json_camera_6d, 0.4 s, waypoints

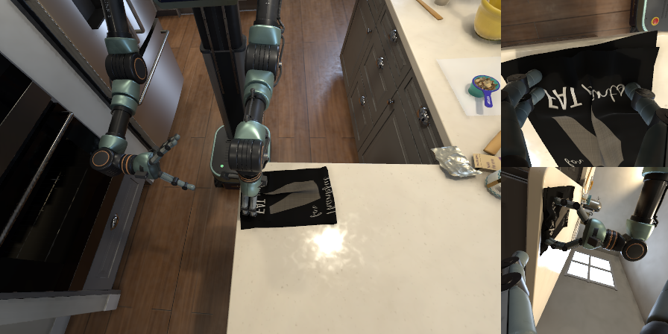R -186 7 648, 100 8 -5, 3 -73 -68, 126, tips 0 -78 144, 12 104 128, -12 103 128. L 12 86 695, 9 47 88, 22 -87 45, 99, tips 0 59 146, 12 -58 147, -12 -57 147. Camera 1586, -9 -47 -88
{"right": {"position": [-0.186, 0.007, 0.648], "rotation": [0.092, -0.675, 0.732, 0.027, -0.733, -0.680], "gripper": 0.126, "thumb": [0.000, -0.078, 0.144], "index": [0.012, 0.104, 0.128], "middle": [-0.012, 0.103, 0.128]}, "left": {"position": [0.012, 0.086, 0.695], "rotation": [-0.972, -0.153, 0.180, 0.219, -0.867, 0.447], "gripper": 0.099, "thumb": [0.000, 0.059, 0.146], "index": [0.012, -0.058, 0.147], "middle": [-0.012, -0.057, 0.147]}}

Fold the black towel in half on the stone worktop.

{"right": {"position": [-0.186, 0.007, 0.648], "rotation": [0.092, -0.675, 0.732, 0.027, -0.733, -0.680], "gripper": 0.126, "thumb": [0.000, -0.078, 0.144], "index": [0.012, 0.104, 0.128], "middle": [-0.012, 0.104, 0.128]}, "left": {"position": [0.013, 0.089, 0.700], "rotation": [-0.972, -0.153, 0.180, 0.220, -0.867, 0.447], "gripper": 0.100, "thumb": [0.000, 0.059, 0.146], "index": [0.012, -0.058, 0.147], "middle": [-0.012, -0.058, 0.147]}}
